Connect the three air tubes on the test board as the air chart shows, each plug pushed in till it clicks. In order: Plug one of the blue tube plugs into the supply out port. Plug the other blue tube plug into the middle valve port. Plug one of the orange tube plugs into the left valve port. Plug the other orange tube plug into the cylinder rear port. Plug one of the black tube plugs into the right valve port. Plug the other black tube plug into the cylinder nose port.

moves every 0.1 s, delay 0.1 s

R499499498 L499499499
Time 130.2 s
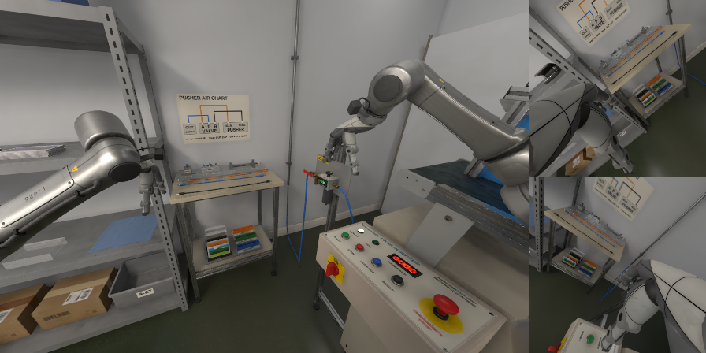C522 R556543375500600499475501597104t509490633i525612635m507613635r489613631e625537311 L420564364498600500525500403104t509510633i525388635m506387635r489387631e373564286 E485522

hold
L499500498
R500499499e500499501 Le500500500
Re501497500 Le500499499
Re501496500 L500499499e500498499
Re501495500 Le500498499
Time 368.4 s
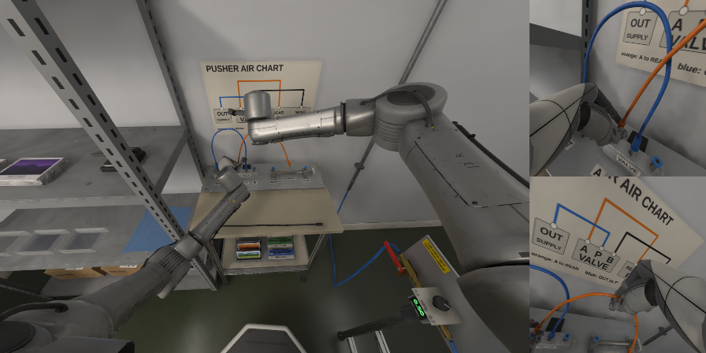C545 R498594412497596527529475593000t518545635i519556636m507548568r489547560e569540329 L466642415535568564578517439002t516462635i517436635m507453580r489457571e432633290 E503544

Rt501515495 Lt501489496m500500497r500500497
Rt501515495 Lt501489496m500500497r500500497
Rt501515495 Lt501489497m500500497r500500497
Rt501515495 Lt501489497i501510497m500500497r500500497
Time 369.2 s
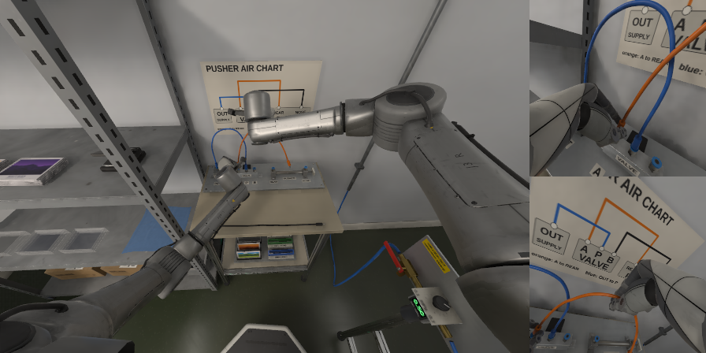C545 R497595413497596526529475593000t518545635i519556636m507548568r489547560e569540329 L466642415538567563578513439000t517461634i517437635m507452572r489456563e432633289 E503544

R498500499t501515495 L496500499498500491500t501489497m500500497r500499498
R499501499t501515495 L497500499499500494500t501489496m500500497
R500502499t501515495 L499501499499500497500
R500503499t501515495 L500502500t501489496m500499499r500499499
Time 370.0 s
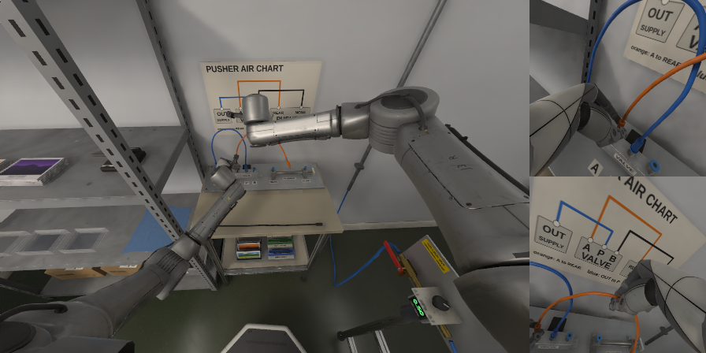C545 R496597413497596527529475593000t518545635i519556636m507548568r489547560e568542329 L464643415547563562579501439001t517461634i517437635m507451568r489454560e431633289 E503544

Rt501515495 L500501499
Rt501515495
Rt501515495
Rt501515495 Lt501488496i502511496
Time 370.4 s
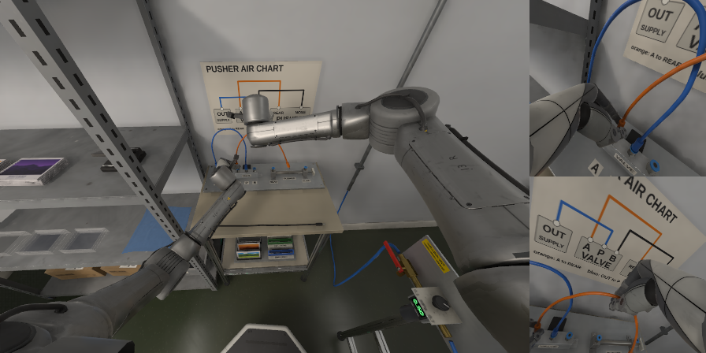C545 R496597413497596527529475592000t518545635i519556636m507548568r489547560e568542329 L464643415547563562579501439001t517461634i517437635m507451568r489454560e431634289 E503544

Rt501515495 Lt502479492i504520492m500501501r500500501
Rt501515495 Lt504470486i506529486
Rt501515495 L501502499t504469486
Rt501515495 L500502499t503470486m500500499
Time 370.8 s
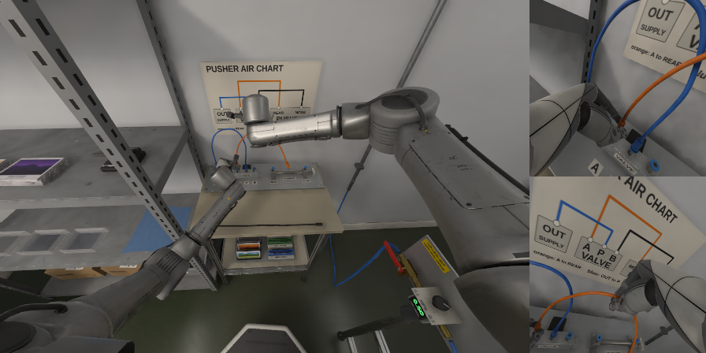C545 R496597413497596527529475592000t518545635i519556636m507548568r489547560e568542329 L464643415547563562579501439000t517460634i518437635m507452569r489454561e431634289 E503544

Rt501515495 L500504499t504470487i506529486
Rt501515495 L500505499t504470487r500500499
Rt501515495 L500506499t504470487
Rt501515495 L500505499t504470486
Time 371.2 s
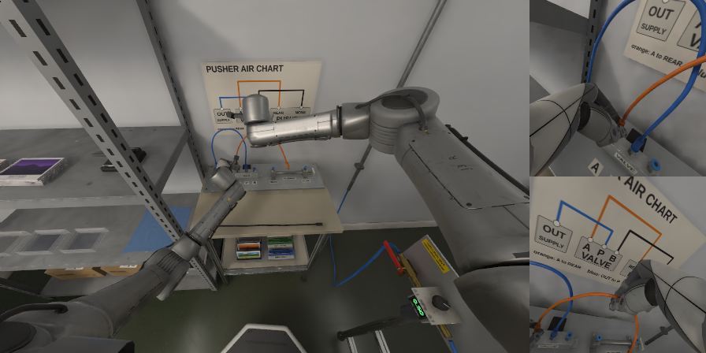C545 R496597413497596527529475592000t518545635i519556636m507548568r489547560e568542329 L464644416547563562579501439000t517460634i517438635m507452568r489454561e431634289 E503544

Rt501515495 L500506499t504470486
Rt501515495 L500507499t504470486
Rt501515495 L500508499t503470486
Rt501515495 L500509499t503470487m500499500
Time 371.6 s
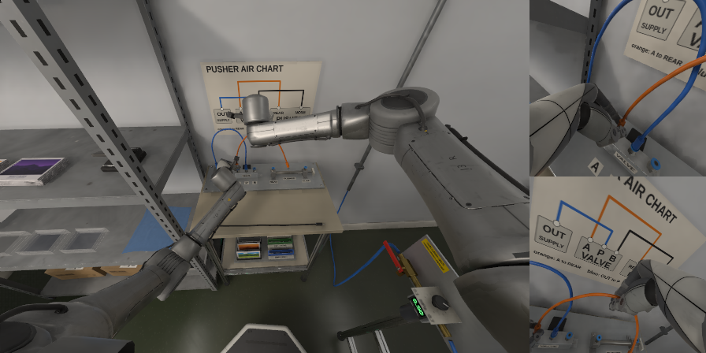C545 R496597413497596527529475592000t518545635i519556636m507548568r489547560e568542329 L465644416547563562579501439000t517460634i517437635m507452568r489454560e431634289 E503544

Rt501515495 L499510499t503470487
R500500500t501515495 L499510499t503471487
Rt501515495 L499510499499499500500t503470486
Rt501515495 L500509500t504470486
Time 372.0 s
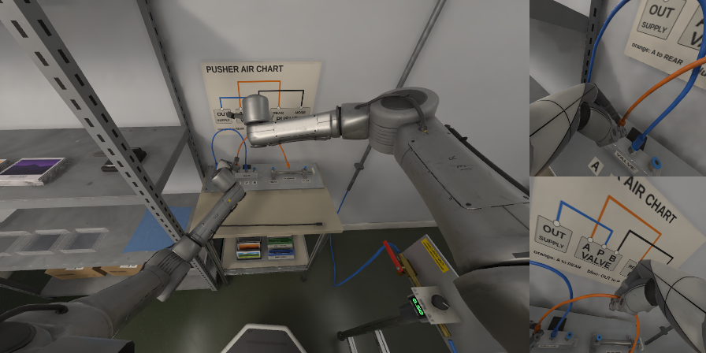C544 R496597413497596527529475592000t518545635i519556636m507548568r489547560e568542330 L465645416547563562579501439000t517460634i517438635m507451568r489454560e432634289 E503544

Rt501515495 Lt504470486
Rt501515495 Lt504470486
Rt501515495 Lt504470486
Rt501515495 Lt504470486
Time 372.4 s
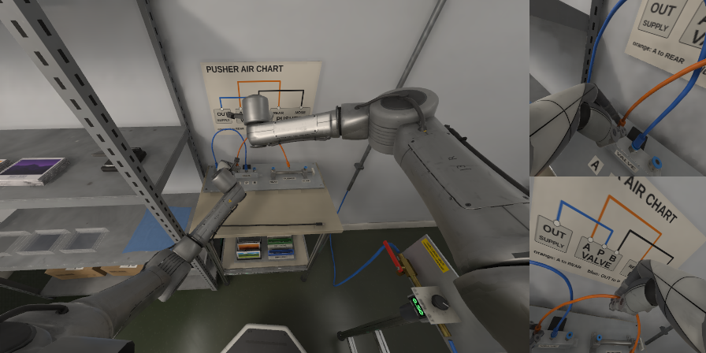C545 R496597413497596527529475592000t518545635i519556636m507548568r489547560e568542330 L465646416547563563580501440000t517460634i517438635m507451568r489454560e432634289 E503544

Rt501515495 Lt504470486
Rt501515495 Lt504470486
Rt501515495 L499505499t504470486
Rt501515495 L499504499t504470486
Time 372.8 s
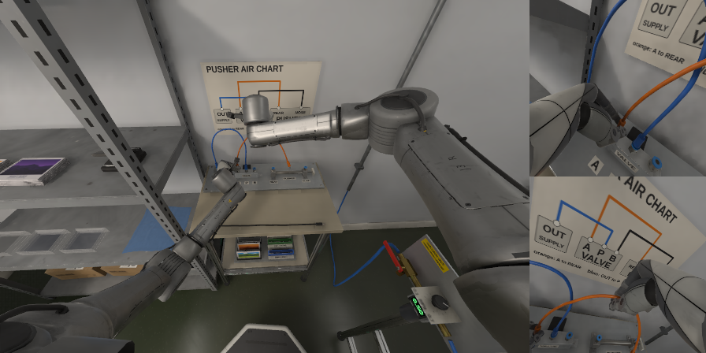C545 R496597413497596527529475592000t518545635i519556636m507548568r489547560e568542330 L465646416547563563580501440000t517460634i517437635m507451568r489454560e432634289 E503544

Rt501515495 L499502499t504470486
Rt501515495 L499501499t504470486
Rt501515495 L499499499t504470486
Rt501515495 L499497499t504470486
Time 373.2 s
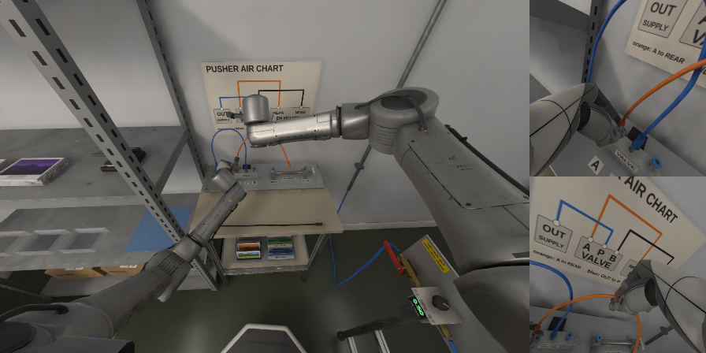C545 R496597413497596527529475593000t518545635i519556636m507548568r489547560e568542329 L465646415547563562580501440000t517460634i517438635m507451568r489454560e432634288 E503544

Rt501515495 L500496499t504470486
Rt501515495 L500495499t504469486
Rt501515495 L500494499t504469486
Rt501515495 Lt504469486
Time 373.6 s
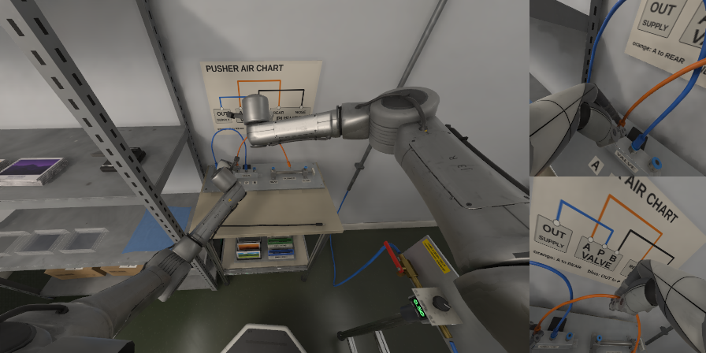C545 R496597413497596526529475593000t518545635i519556636m507548568r489547560e568542329 L465645415546563562580500440000t517460634i517438635m507451568r489454560e432634288 E503544

Rt501515495 Lt504469486
Rt501515495 Lt504469486
Rt501515495 Lt504469486
Rt501515495 L500498498500500500500t504469485
Rt501515495 Lt504469485
Rt501515495 Lt504469486
Rt501515495 Lt504469486
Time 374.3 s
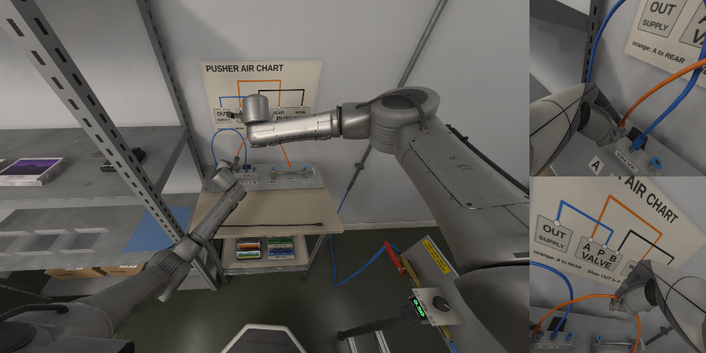C545 R496597413497596527529475593000t518545635i519556636m507548568r489547560e568542329 L465645415546564562580500440000t517460634i517438635m507451568r489454560e432634288 E503544

Rt501515495 Lt504469486
Rt501515495 Lt504469486
Rt501515495 Lt502479492i503519492
Rt501515495 Lt501495499i501505499
Rt501515495 Lt500501500i500499500
Rt501515495
Rt501515495 Lt500500499i500499499
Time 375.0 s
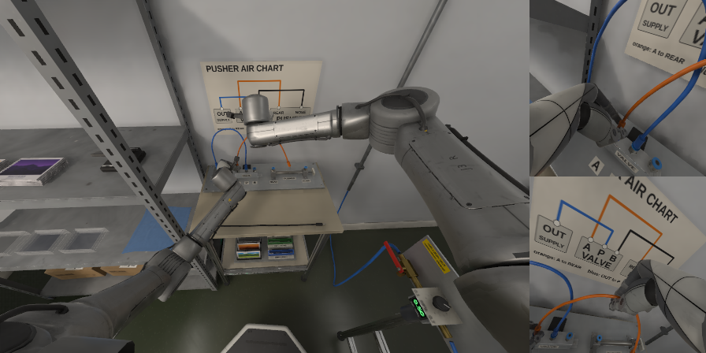C545 R496597413497596527529475593000t518545635i519556636m507548568r489547560e568542329 L465645415546564562580500440003t516462634i517436635m507451568r489454560e432634288 E503544

Rt501515495 L501499499
Rt501515495 Lt500503500i500497500
Rt501515495 Lt499508500i499492501m500502503r500502504
Rt501515495 Lt499508500m500501504r500501506
Rt501515495 Lt499505500i499496500m499501508r500501507
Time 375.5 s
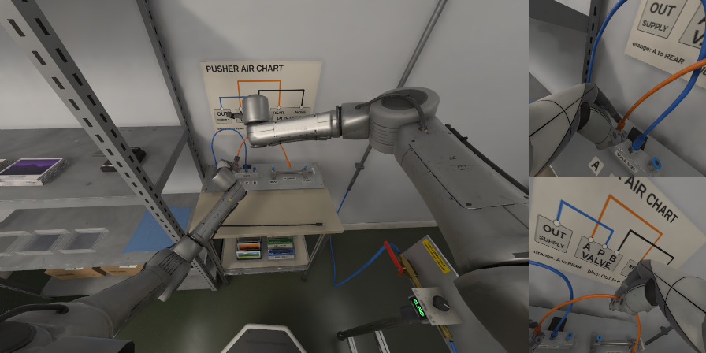C545 R496597413497596527529475593000t518545635i519556636m507548568r489547560e568542329 L465645415546564562580500440010t516468634i517430635m507452570r489455562e432634288 E503544

Rt501515495 Lt500501500m499500505r500501506
Rt501515495 Li500501500r500501505
Rt501515495 Lm500500502
Rt501515495 Lm500500502
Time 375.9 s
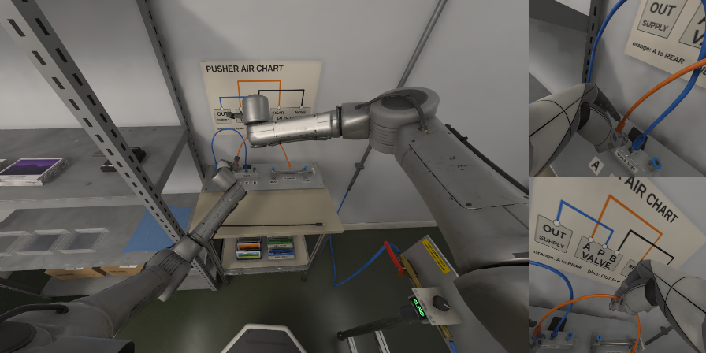C545 R496597413497596527529475593000t518545635i519556636m507548568r489547560e568542329 L465645415546564562580500440014t515470634i516428635m507453575r489456570e432634288 E503544

Rt501515495 Lm500500502
Rt501515495 L499498498m500500502r500501501
Rt501515495 L498498497m500500502
Rt501515495 L497498497m500500502
Rt501515495 L496498496m500500502
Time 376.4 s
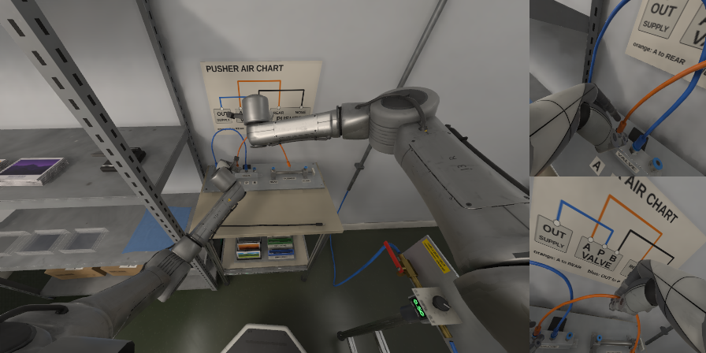C545 R496597413497596527529475593000t518545635i519556636m507548568r489547560e568542329 L464645415546564562580500440013t515470634i516428636m507453578r489457571e432634288 E503544

Rt501515495 L496497495
Rt501515495 L496497494
Rt501515495 L497497493
Rt501515495 L497496491
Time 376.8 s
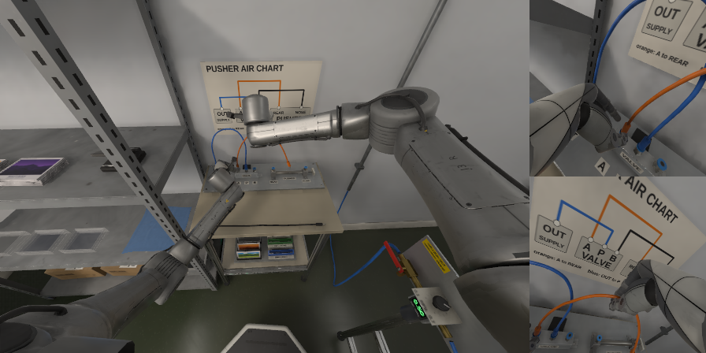C545 R496597413497596527529475593000t518545635i519556636m507548568r489547560e568542329 L462644413546564562580500440013t515470634i516428636m507453580r489457572e431635286 E503544

R500499499500499501500t501515495 L498495488
R499499499t501515495 L499494483
R499499499500499501500t501515495 L500493478
R498499499501498501500t501515495 L500492475e493506486
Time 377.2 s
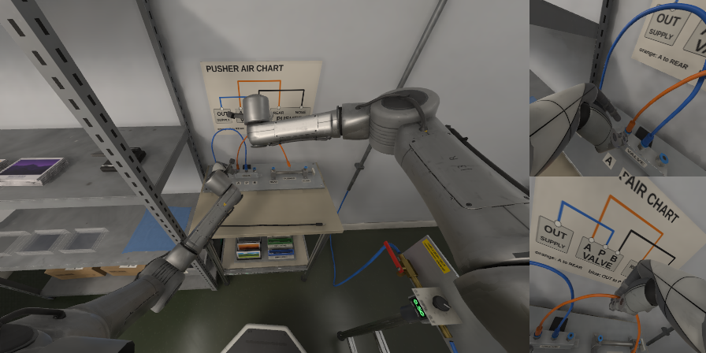C545 R496597413496596526528476593000t518545635i519556636m507548568r489547560e568542329 L461642407546564562580500440013t515470634i516428636m507453580r489457572e429637282 E503544

R498499500501498502500t501515495 L500492479
R497499501500498502500t501515495 L502494485
R496500502500497503500t501515495 L508495492500501497500
R496500501501496503500t501515495 L516496497501503494500
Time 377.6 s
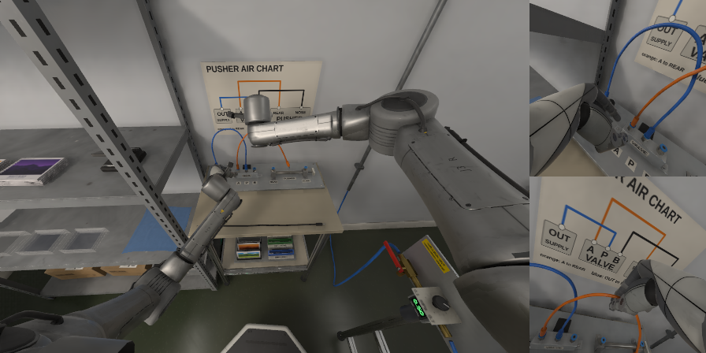C545 R494597414493596526526476594000t518545635i519556636m507548568r489547560e568543329 L462640400547563562580500440013t515470634i516428636m507453580r489457572e427639277 E503544

R497500501501496503500t501515495 L524497499501504492500e508500502
R496500501500496504500t501515495 L530497499501504491500e502498506
R495501502500496504500t501515495 L534498498501504490500e501497507
R494501502501496504500t501515495 L534499499502504490500e504498507
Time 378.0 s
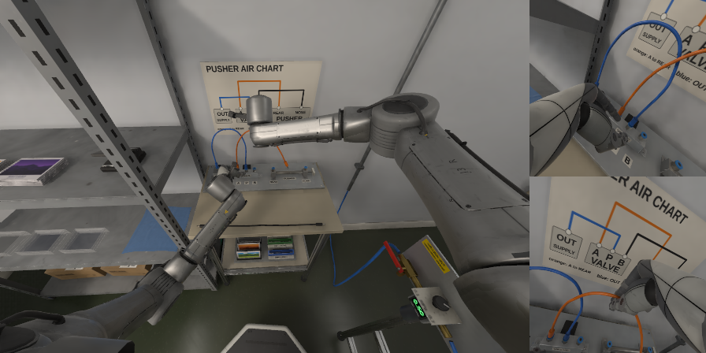C545 R492598415487596526522477595000t518545635i519556636m507548568r489547560e569544329 L472639400557556560576491436013t515470634i516428636m507453580r489457572e429640277 E503544

R493500502501495504500t501515495 L534498500502504490500e502496509
R493500502501495504500t501515495 L531498500501504492500
R493500503501495505500t501515495 L525499501e507495510
R493501502501495505500t501515495 L521499503500501498500e504493513
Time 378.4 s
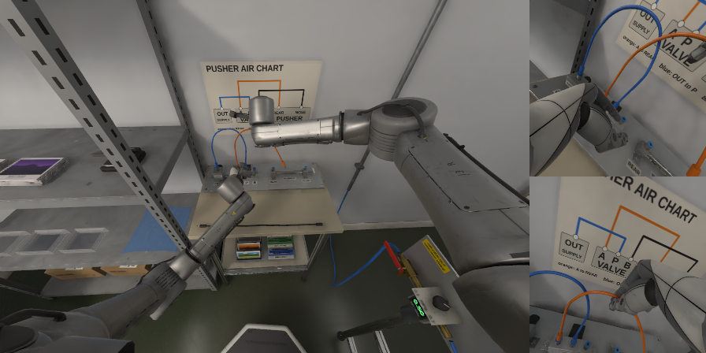C545 R489598416481595526517477596000t518545635i519556636m507548568r489547560e570546329 L484639400566548558572484432013t515470634i516428636m507453580r489457572e431639280 E503544

R494501502500495504500t501515495 L517499506e501491516
R494501502500495504500t501515495 L515500508e503492516
R493500502501495504500t501515495 L513499509e501490518
R494500502501496503500t501515495 L511499510e499489518
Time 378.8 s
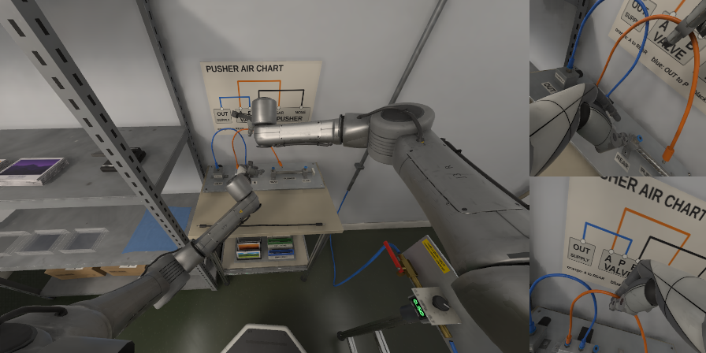C545 R485599418473593524511478597000t518545635i519556636m507548568r489547560e570549329 L492639403567547558571483432013t515470634i516428636m507453580r489457572e432636285 E503544

R495500501501497503500t501515495 L508499510
R496501501500497503500t501515495 L507500508
R497500500500497503500t501515495 L506500506
R498499500t501515495 L504499504
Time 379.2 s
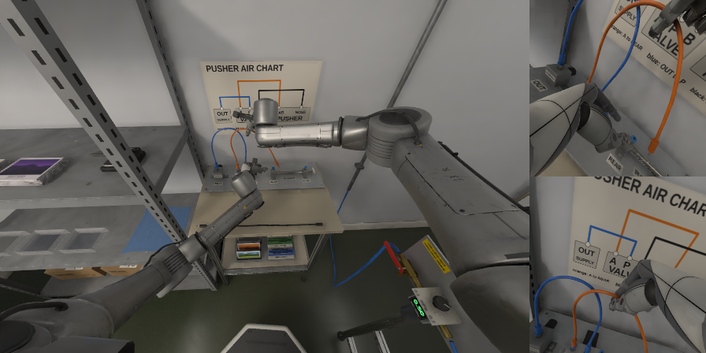C545 R483600419468592524507477597000t518545635i519556636m507548568r489547560e570551329 L496639407567547557571482432013t515470634i516428636m507453580r489457572e433633290 E503544

R500499499501499501500t501515495
Rt501515495 L500499500
Rt501515495
Rt501515495
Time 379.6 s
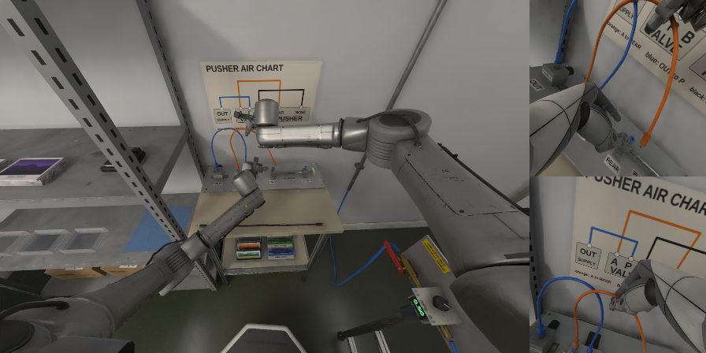C545 R482600419466591523505477597000t518545635i519556636m507548568r489547560e571552329 L497639408567547557571482431013t515470634i516428636m507453580r489457572e434632291 E503544

R500499499t501515495
Rt501515495
Rt501515495
Rt501515495
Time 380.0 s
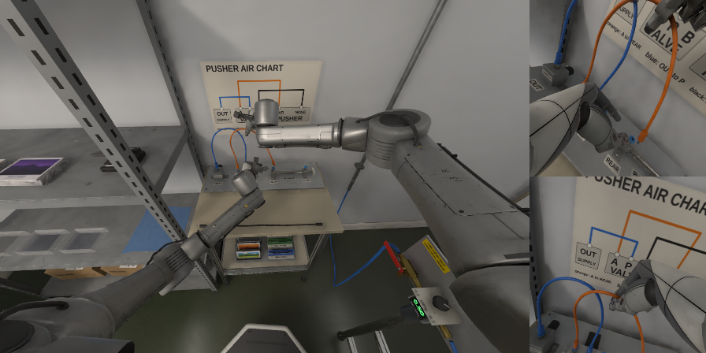C545 R482600419466591523505477597000t518545635i519556636m507548568r489547560e571552329 L497639408567547557571482431013t515470634i516428636m507453580r489457572e434632291 E503544

Rt501515495
Rt501515495
Rt501515495
Rt501515495
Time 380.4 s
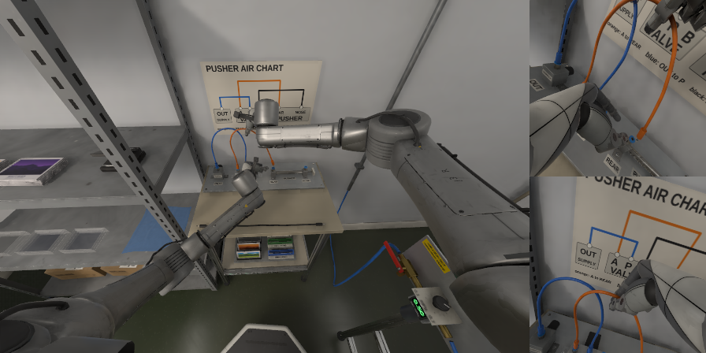C545 R482600419466591524505477597000t518545635i519556636m507548568r489547560e571552329 L497639408567547557571483431013t515470634i516428636m507453580r489457572e434632291 E503544

Rt501515495
Rt501515495
Rt501515495
Rt501515495
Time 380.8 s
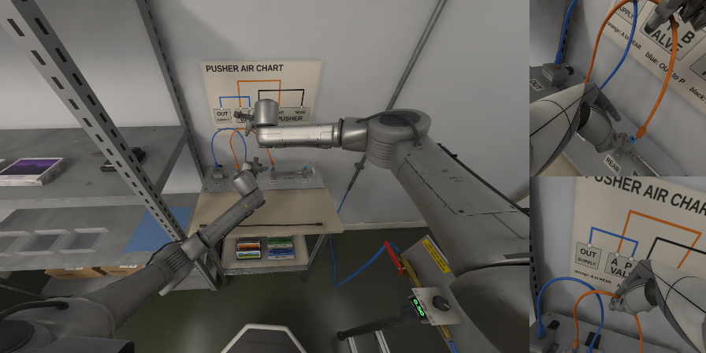C545 R482600419466591524505477597000t518545635i519556636m507548568r489547560e571552329 L497639408567547557571483431013t515470634i516428636m507453580r489457572e434632291 E503544

Rt501515495
Rt501515495
Rt501515495
Rt501515495
Rt501515495
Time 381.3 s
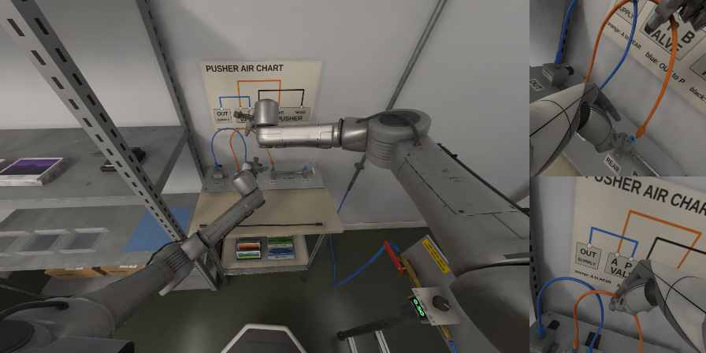C545 R482600419466591524505477597000t518545635i519556636m507548568r489547560e571552329 L497639408567547557571483431013t515470634i516428636m507453580r489457572e434632291 E503544

Rt501515495
Rt501515495
Rt501515495
Rt501515495
Rt501515495
Rt501515495
Rt501515495
Rt501515495
Rt501515495
Rt501515495
Rt501515495
Rt501515495
Rt501515495
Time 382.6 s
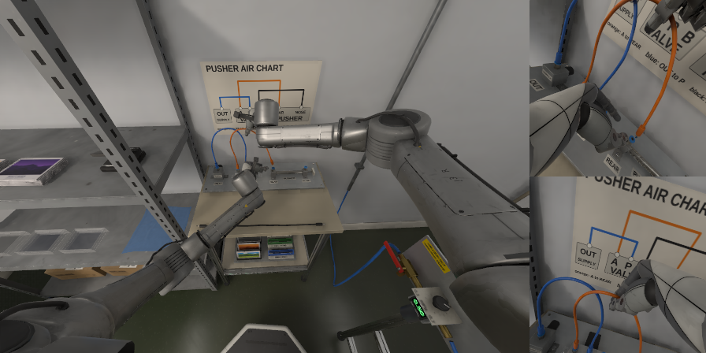C545 R482600419466591524505477597000t518545635i519556636m507548568r489547560e571552329 L497639408567547557571483431013t515470634i516428636m507453580r489457572e434632291 E503544

Rt501515495
Rt501515495
Rt501515495
Rt501515495
Rt501515495
Rt501515495
Rt501515495
Rt501515495
Rt501515495
Rt501515495
Rt501515495
Rt501515495
Rt501515495
Rt501515495
Rt501515495
Rt501515495
Rt501515495
Rt501515495
Rt501515495
Rt501515495
Rt501515495
Rt501515495
Rt501515495
R501500498500500501500t501515495
R502500499t501515495
R502501499500500502500t501515495
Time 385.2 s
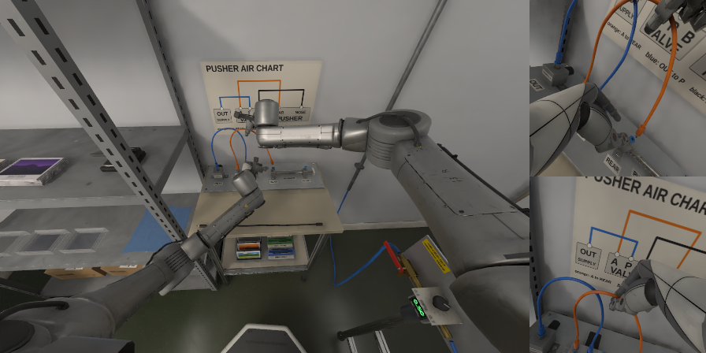C545 R482600419465591523506477597000t518545635i519556636m507548568r489547560e571552329 L497639408567547557571482431013t515470634i516428636m507453580r489457572e435632291 E503544

R502501499500500502500t501515495
R502501499500500502500t501515495
R502500499500500502500t501515495
R502500498500500502500t501515495
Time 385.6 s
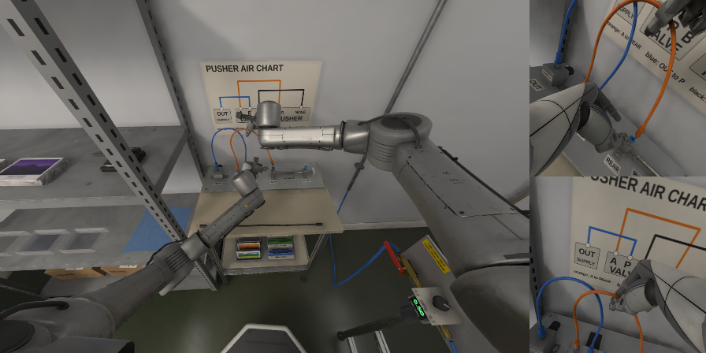C545 R483601419463590523506477597000t518545635i519556636m507548568r489547560e572553329 L497639408567547557571483431013t515470634i516428636m507453580r489457572e434632291 E503544

R501500498500500502500t501515495
R501500499t501515495
R501500499500500501500t501515495
Rt501515495
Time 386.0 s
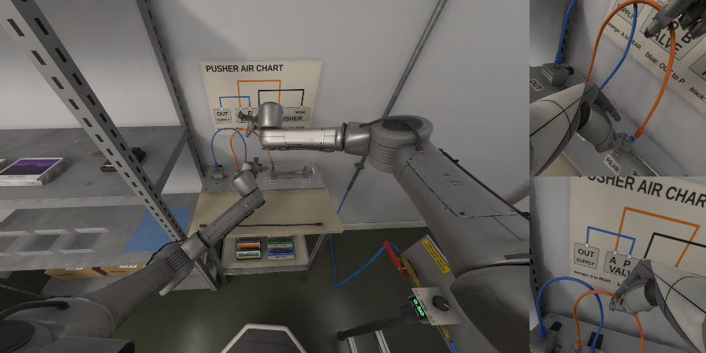C545 R483601420461589523507478597000t518545635i519556636m507548568r489547560e573555328 L497639408567547557571483431013t515470634i516428636m507453580r489457572e434632291 E503544

Rt501515495
Rt501515495
Rt501515495
Rt501515495
Rt501515495
Rt501515495
Rt501515495
Rt501515495
Rt501515495
Rt501515495
Rt501515495
Rt501515495
Rt501515495
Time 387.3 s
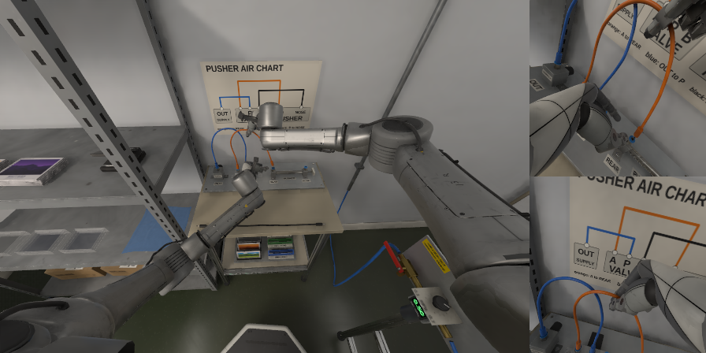C545 R483601419461589523507478597000t518545635i519556636m507548568r489547560e573555328 L497639408567547557571483431013t515470634i516428636m507453580r489457572e434632291 E503544

Rt501515495
Rt501515495
Rt501515495
Rt501515495
Rt501515495
Rt501515495
Rt501515495
Rt501515495
Rt501515495
Rt501515495
Rt501515495
Rt501515495
Rt501515495
Rt501515495
Rt501515495
Rt501515495
R501499499500500501500t501515495
R501500498t501515495
R502501498500500501500t501515495
R502501498500500502500t501515495
R502500499500500503500t501515495
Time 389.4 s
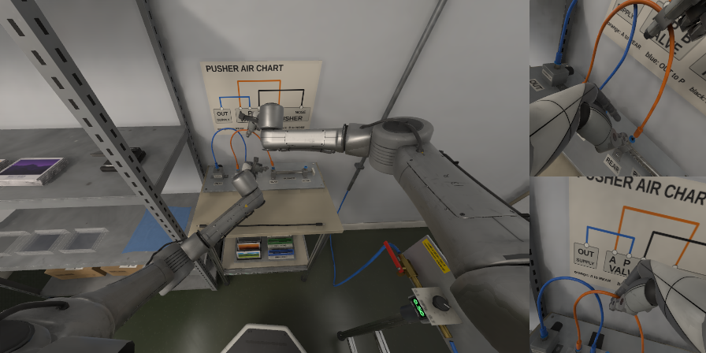C545 R483602419460589523507478597000t518545635i519556636m507548568r489547560e574556328 L497639408567547557571483431013t515470634i516428636m507453580r489457572e434632291 E503544

R502500499t501515495
R502500499500500502500t501515495
R501501498500500502500t501515495
R501501498500500502500t501515495
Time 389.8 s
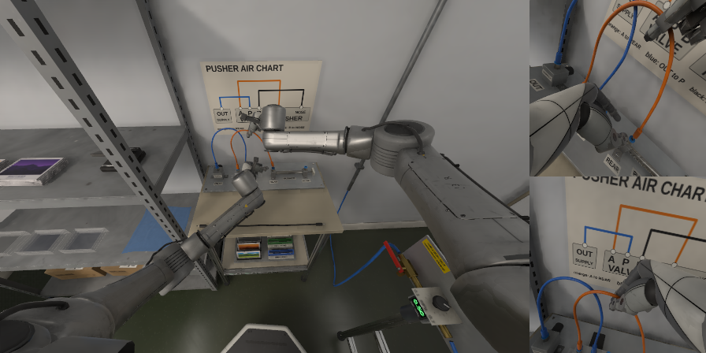C545 R484602420457587523508478597000t518545635i519556636m507548568r489547560e575557328 L497639408567547557571483431013t515470634i516428636m507453580r489457572e434632291 E503544

R501500499t501515495
R501500499500500501500t501515495
Rt501515495
Rt501515495
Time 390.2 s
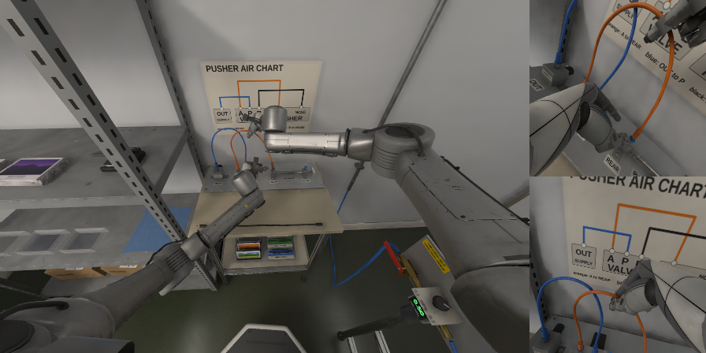C545 R484603420455586523508479597000t518545635i519556636m507548568r489547560e576559328 L497639408567547557571483431013t515470634i516428636m507453580r489457572e434632291 E503544

Rt501515495
Rt501515495
Rt501515495 L501499499i500501500
Rt501515495 L502499500t500496499i500505499r500500499
Rt501515495 L504500501500500501500t500499500i500501500r500499500
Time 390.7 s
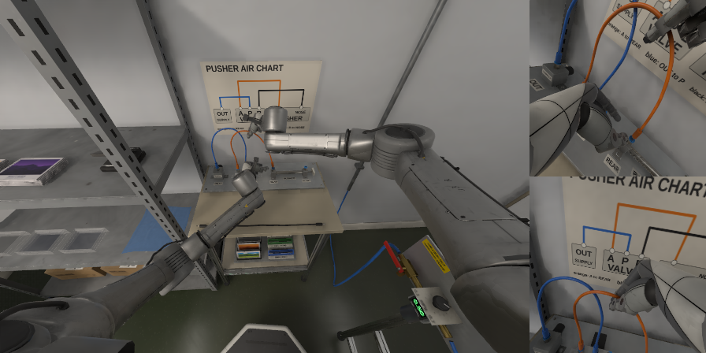C545 R484603420455586523508479597000t518545635i519556636m507548568r489547560e576559328 L497639408567547557571483431013t515470634i516428636m507453580r489457572e435632291 E503544

Rt501515495 L506500503500500502500
Rt501515495 L507500504500500502500
Rt501515495 L508501505500500502500
Rt501515495 L510501506499500502500
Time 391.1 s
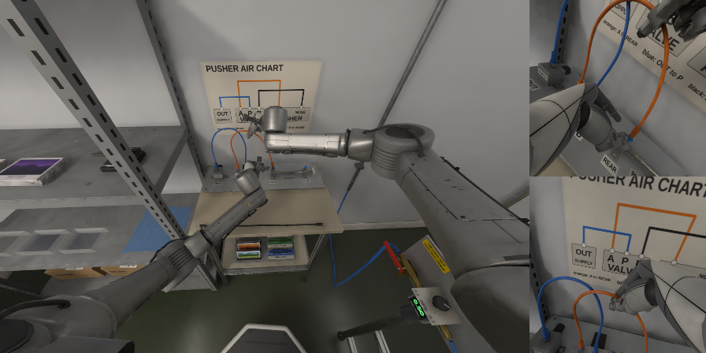C545 R484603420455586523508479597000t518545635i519556636m507548568r489547560e576559328 L499640410566548557571484432012t515469634i517430636m507453580r489456571e437631293 E503544

Rt501515495 L511502507499500502500r500501500e511491512
Rt501515495 L511502507499500503500
Rt501515495 L511501506500500503500
Rt501515495 L510501506500499502500
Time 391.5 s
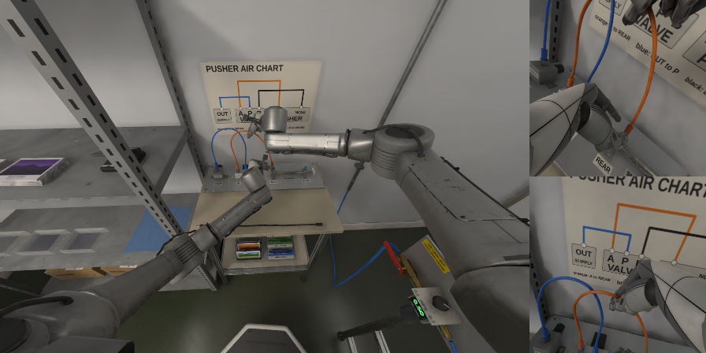C545 R484603420455586523508479597000t518545635i519556636m507548568r489547560e576559327 L503641413565551557571486432012t515469634i517430636m507453580r489457572e441629297 E503544

Rt501515495 L508500506500499502500
Rt501515495 L507500505499500502500
Rt501515495 L506500503
Rt501515495 L504500502500500501500
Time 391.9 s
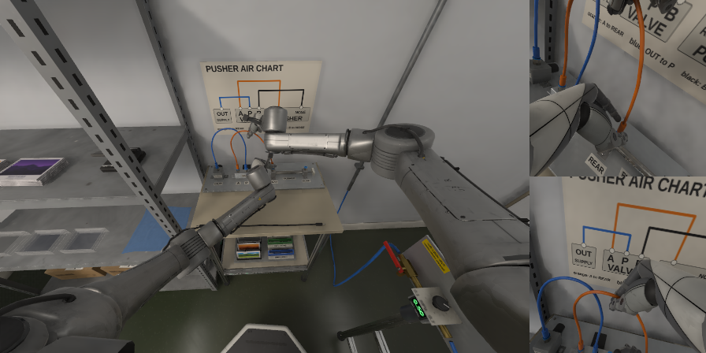C545 R484603419455586523508479597000t518545635i519556636m507548568r489547560e576559327 L507642417563554556572487432012t515469634i517430636m507453580r489457572e445626299 E503544

Rt501515495
Rt501515495 L500499499
Rt501515495
Rt501515495
Rt501515495
Rt501515495 Li500501500
Rt501515495 Li500502500
Rt501515495 L499499499501500500500t500495499i500506499m500500499r500499499
Rt501515495 Lt500499500i500501500m500500501r500499500
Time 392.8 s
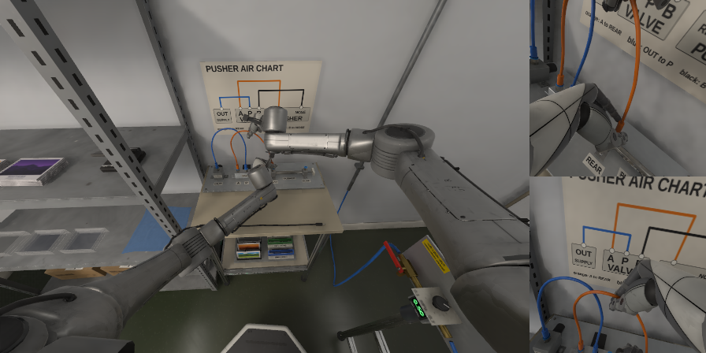C545 R484603419455586523508479597000t518545635i519556636m507548568r489547560e576559327 L508643417562554557572488432012t515469634i517430636m507453580r489457572e447626300 E503544

Rt501515495 L498500499501500500500t500498500i500502500m500500501
Rt501515495 Lt500501500i500498500
Rt501515495 Lr500501500
Rt501515495 Lt500501500
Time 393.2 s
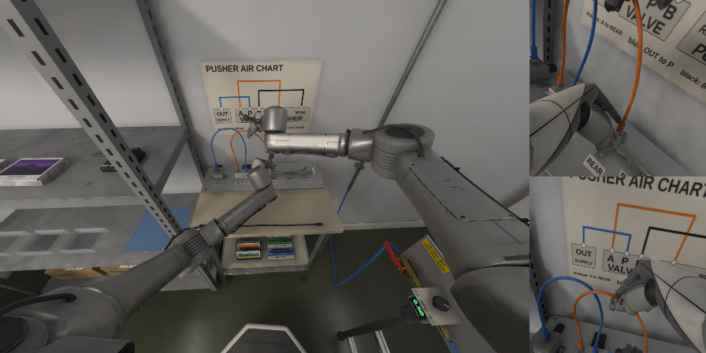C545 R484603419455586523508479597000t518545635i519556636m507548568r489547560e576559327 L508643417562553557572489432008t516467634i517433635m507453580r489456571e446626300 E503544

Rt501515495
Rt501515495 Lt500501500i500499500
Rt501515495 Lt500498500i500502500
Rt501515495 Lt501497501i500503501
Rt501515495
Rt501515495 Lt500496500i500505500
Rt501515495 Lt501495500i501507500
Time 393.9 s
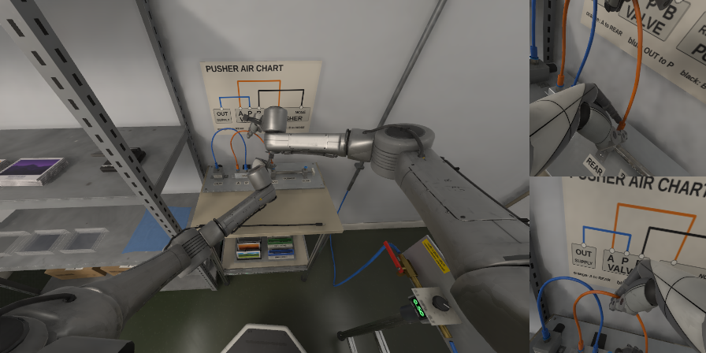C545 R484603419455586523508479597000t518545635i519556636m507548568r489547560e576559327 L508643417562553557572489432006t516466634i517434636m507453581r489457571e446626300 E503544

Rt501515495 Lt501495500i501507500
Rt501515495 Lt500499499i500503499
Rt501515495 Lt501494498i501507497m500500498r500499499
Rt501515495 Lt501489496i502510495m500500496r500500497
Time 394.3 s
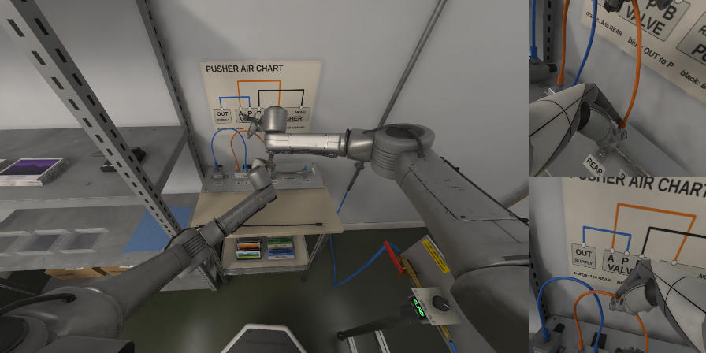C545 R484603419455586523508479597000t518545635i519556636m507548568r489547560e576559327 L508643417562553557572489432002t516464635i517438637m507453581r489457571e446626300 E503544

Rt501515495 Lt501487496i502511496r500500497
Rt501515495 Lt501487496m500500496r500500497
Rt501515495 Lt501488497m500500497r500500497
Rt501515495 Lt501489497m500500497r500500497
